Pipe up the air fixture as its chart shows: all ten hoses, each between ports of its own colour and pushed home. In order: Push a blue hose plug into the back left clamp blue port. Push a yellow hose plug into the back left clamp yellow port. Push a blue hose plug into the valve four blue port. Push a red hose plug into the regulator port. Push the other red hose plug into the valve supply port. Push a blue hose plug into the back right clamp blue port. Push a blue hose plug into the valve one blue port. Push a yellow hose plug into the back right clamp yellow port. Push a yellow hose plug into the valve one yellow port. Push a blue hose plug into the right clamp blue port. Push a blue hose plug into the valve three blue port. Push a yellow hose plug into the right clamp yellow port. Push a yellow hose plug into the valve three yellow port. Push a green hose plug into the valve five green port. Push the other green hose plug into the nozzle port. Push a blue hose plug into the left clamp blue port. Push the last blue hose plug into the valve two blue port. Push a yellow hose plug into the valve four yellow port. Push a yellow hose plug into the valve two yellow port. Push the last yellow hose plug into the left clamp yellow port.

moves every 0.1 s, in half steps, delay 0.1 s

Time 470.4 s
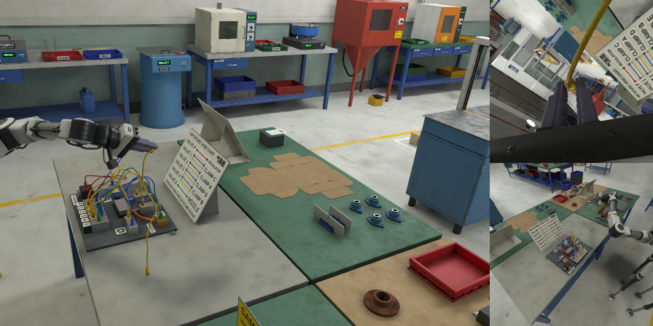C525 R434636560574541553439575527012e313635571

hold
hold
hold
hold
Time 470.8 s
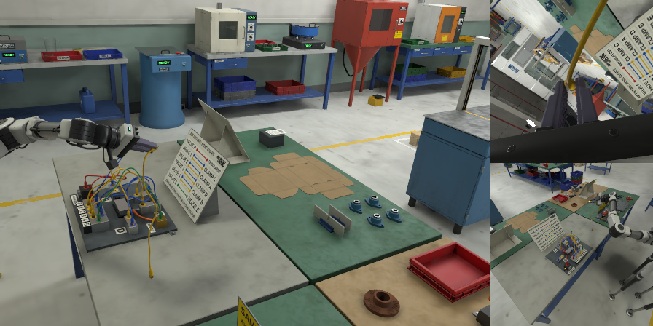C525 R434636560574541553439575527012e313635571

hold
hold
hold
hold
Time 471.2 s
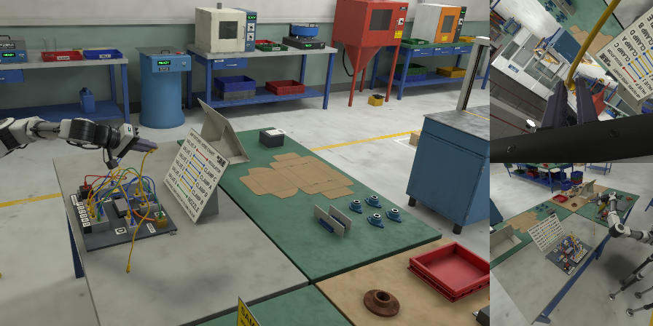C525 R434636560574541553439575527012e313635571

hold
hold
hold
hold
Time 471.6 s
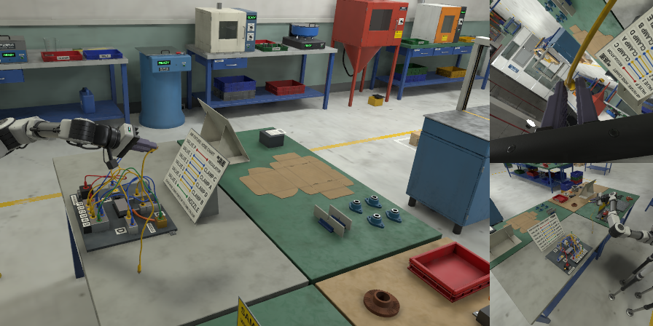C525 R434636560574541553439575527012e313635571

hold
hold
hold
hold
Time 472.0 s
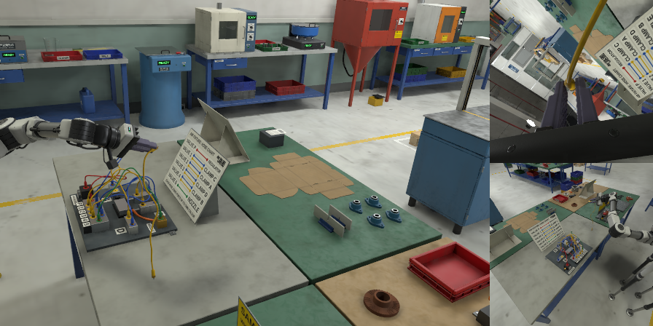C525 R434636560574541553439575527012e313635571

hold
hold
R516502506493498499500
R533506512483494496500
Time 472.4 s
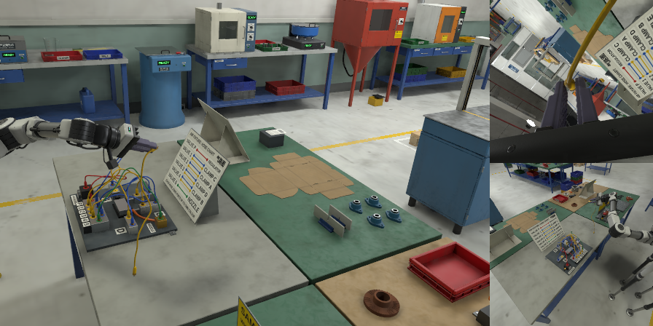C525 R434636560574541553439575527012e314636571

R548516517474490494500
R551522518466488492500
R543526521465488493500
R534526520465488493500
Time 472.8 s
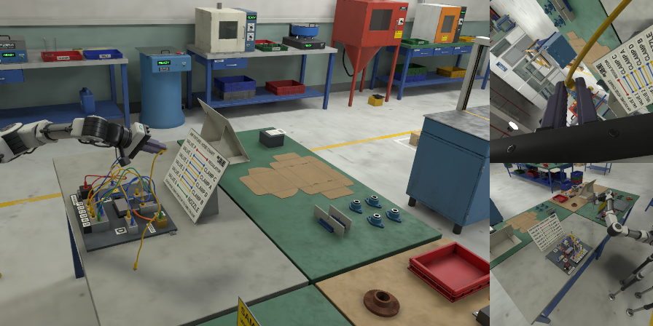C525 R444640564572549548442581504012e322641569

R525532518465488493500
R517536515465486493500e514528498
R508540514463484494500e509528501
R500544511464486496500e503532503
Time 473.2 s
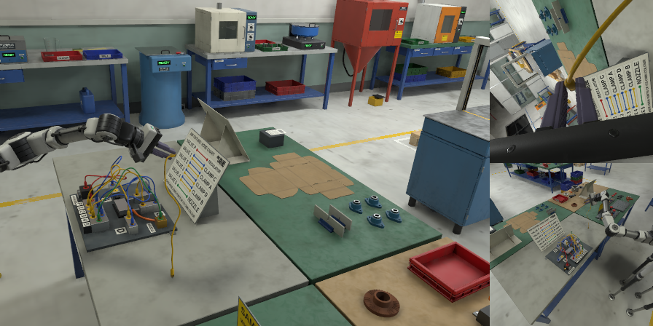C525 R448646567571556543446582481012e326647568

R489550511464486497500e494540507
R476556516464484497500e486544512
R453560522465484499500e462550522
R431564526468488500500
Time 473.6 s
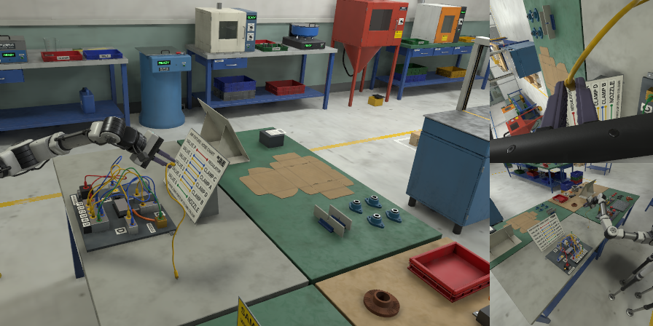C525 R445657570568564535452575455012e322656571

R416566526472490501500
R410558524475490502500
R406558524477490501500e416556522
R403556527478490500500e410556518
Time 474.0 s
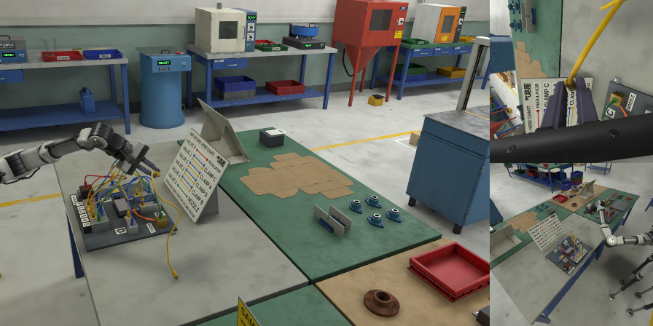C525 R428669575566570527456565438012e306669576

R404556529480490500500e407560510
R406554528481490497500e408564502
R405550526481488497500e407562495
R402552525481488497500e406562487
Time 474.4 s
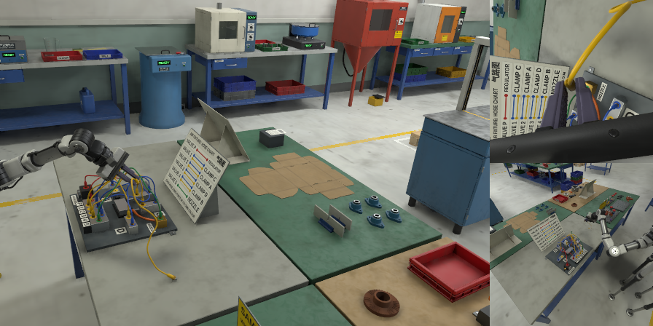C525 R406682581566572522464556425012e287681577

R402550525484490498500e407562480
R402546525484492498500e407558474
R399546522487492499500e409558468
R400540520487492499500e413554462
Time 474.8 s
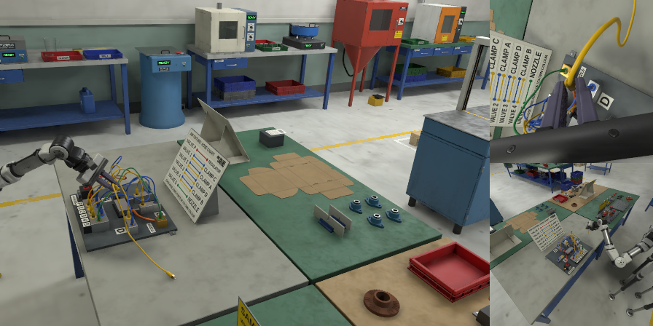C525 R388690585566573518469549418012e268694571

R420532516488494498500e432542466
R444522512493496499500
R472512505
R488504503
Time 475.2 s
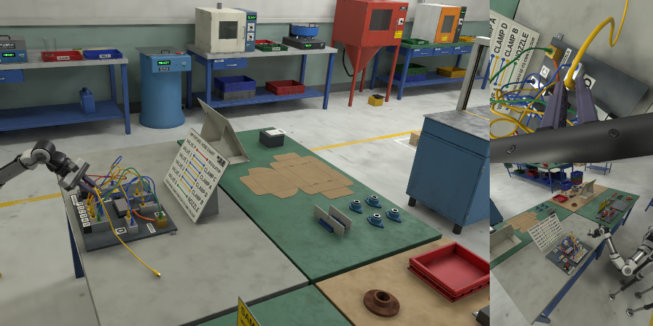C525 R373696588566573517474544414012e258700565

hold
hold
hold
hold
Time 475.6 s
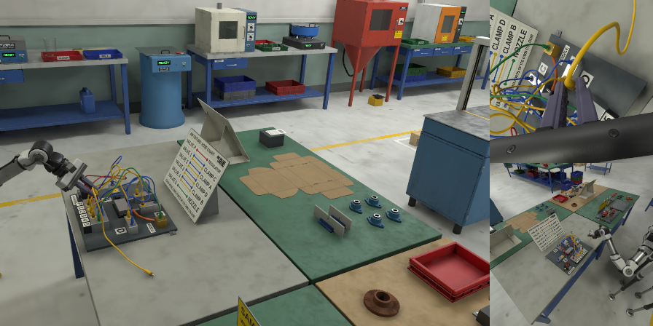C525 R373696588566573517473544414012e257700565

R502500499
hold
R502500499
hold
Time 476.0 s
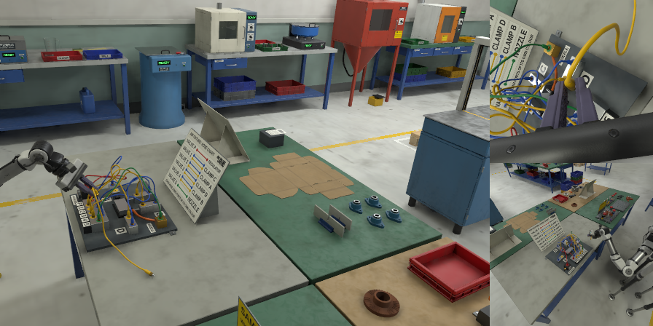C525 R373696588566573517473544414012e258700566

hold
R483504511496494500500
R462510522491488499500
R437518537486480497500
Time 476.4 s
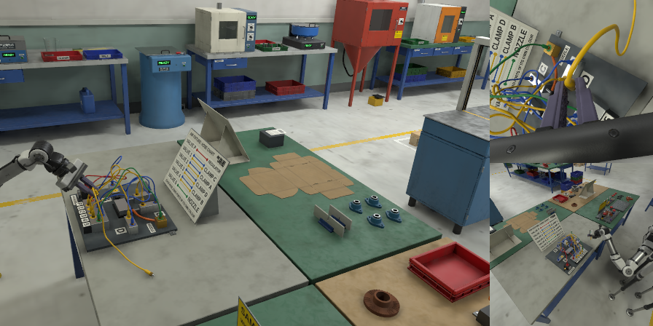C525 R371697589566573517476542413012e255702564

R427524543482476499500
R425530548480472498500e454526463
R430536551480472498500e461524464
R439538551481470497500e472524468
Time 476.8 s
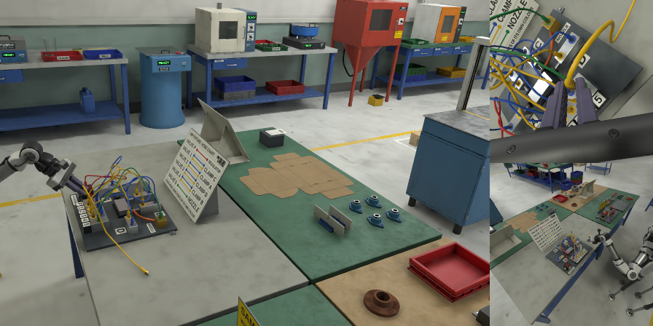C525 R357702598564574519492531405012e247707557

R450538551481470497500e483522475
R462536550481470497500
R473536550481470497500
R481536549483470496500
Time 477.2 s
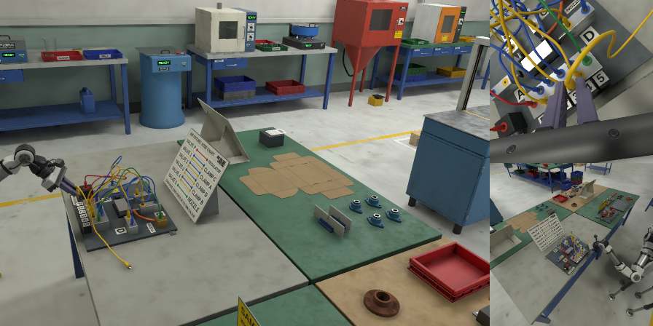C525 R347709608562575522513518402012e245711552

R491534547483470496500
R497534545483468496500
R504536546485470495500
R517550545487474495500e522512502
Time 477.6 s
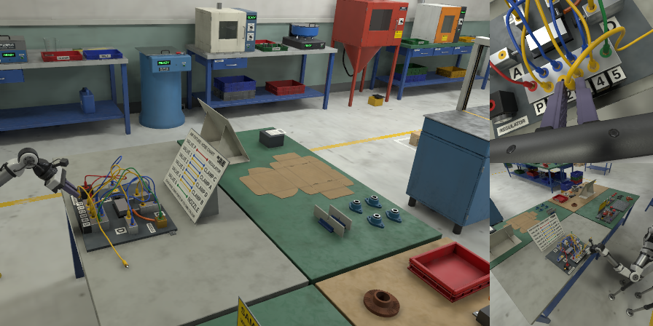C525 R345718619559577526536505407012e249714552

R526566541491480495500e526516500
R529562527495490498500
R524546516
R514522507
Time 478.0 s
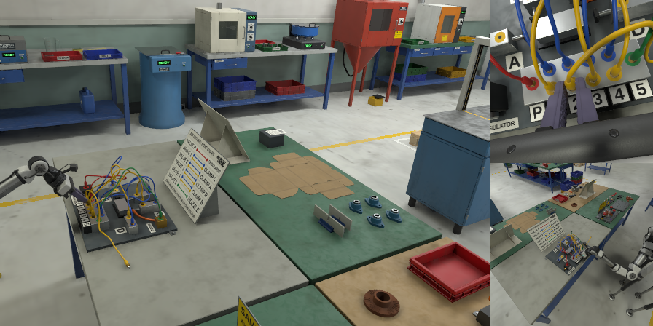C525 R350728625558577528544499410012e253717552

R505510502
hold
hold
hold
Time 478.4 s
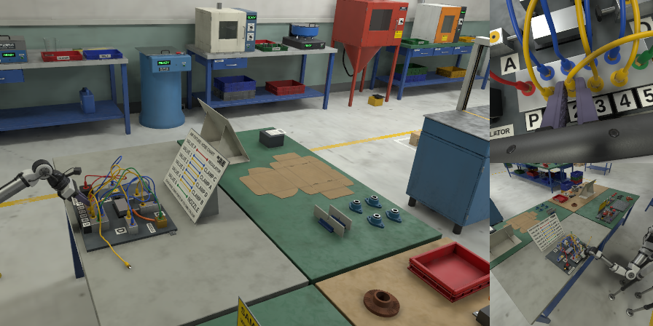C525 R351730626558577528544500410012e254717552

hold
R498502501
R497504503
R497506503
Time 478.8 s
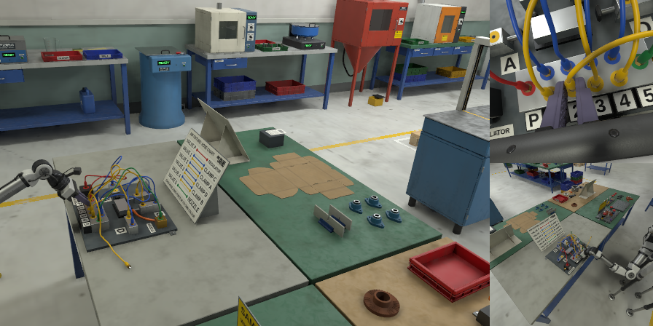C525 R351731626558577528544500410012e254717552

R499506503
R500508500
R500508500
R500506500
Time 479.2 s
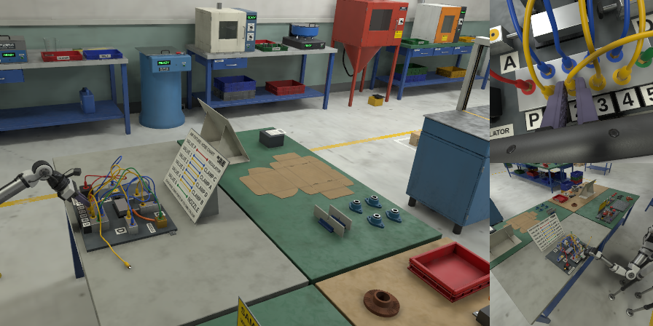C525 R351732626558577528544500410012e254718552

R498504501
hold
hold
hold
